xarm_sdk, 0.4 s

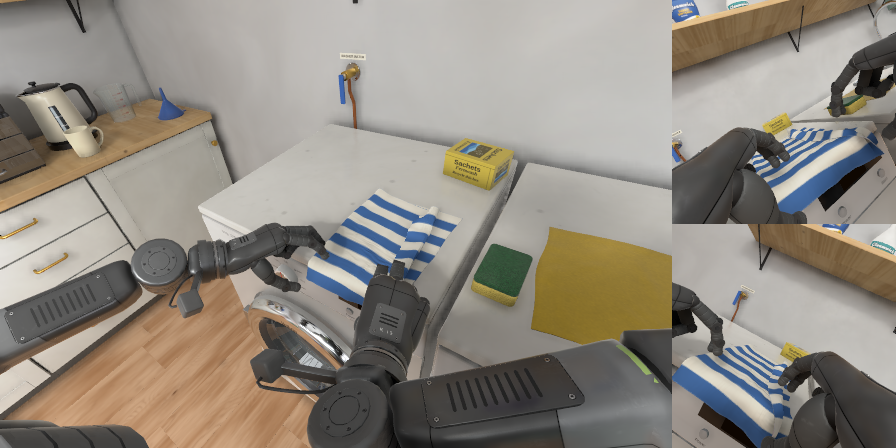R 396 204 37, 53 32 -78, 80 11 59, 60, tips 14 9 124, 24 84 126, 7 84 125, -10 40 66, -21 39 60. L 401 350 24, 47 -41 -78, -76 27 -59, 60, tips 14 -10 124, 24 -85 125, 6 -85 125, -10 -40 66, -21 -39 60. Head 36 32. Camera 146 57 427, 59 50 -63, 58 -81 -9
right.set_servo_cartesian([395.8, 203.5, 36.8, 143.1, -11.4, 106.2])
right.set_gripper_position(532)
right.move_thumb(14.4, 8.8, 124.0)
right.move_index(23.7, 83.7, 125.5)
right.move_middle(6.5, 83.9, 125.2)
right.move_ring(-10.1, 40.0, 66.2)
right.move_little(-21.5, 39.2, 59.9)
left.set_servo_cartesian([400.9, 349.6, 23.9, -143.0, -10.7, -117.3])
left.set_gripper_position(532)
left.move_thumb(14.5, -9.5, 124.4)
left.move_index(23.9, -84.5, 125.0)
left.move_middle(6.0, -84.7, 124.7)
left.move_ring(-9.8, -40.1, 66.2)
left.move_little(-20.9, -39.4, 59.6)
head.move(36.3, 31.7)

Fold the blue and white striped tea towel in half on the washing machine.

right.set_servo_cartesian([409.9, 223.6, 18.8, 143.1, -11.4, 106.2])
right.set_gripper_position(531)
right.move_thumb(14.7, 8.7, 124.0)
right.move_index(23.7, 83.6, 125.5)
right.move_middle(6.5, 83.6, 125.2)
right.move_ring(-10.2, 40.0, 66.3)
right.move_little(-21.0, 38.5, 59.5)
left.set_servo_cartesian([415.3, 350.8, 12.1, -143.0, -10.7, -117.3])
left.set_gripper_position(531)
left.move_thumb(14.4, -9.3, 124.3)
left.move_index(23.8, -84.1, 125.0)
left.move_middle(6.0, -83.9, 125.0)
left.move_ring(-9.8, -40.1, 66.5)
left.move_little(-21.5, -39.4, 59.8)
head.move(36.2, 31.7)
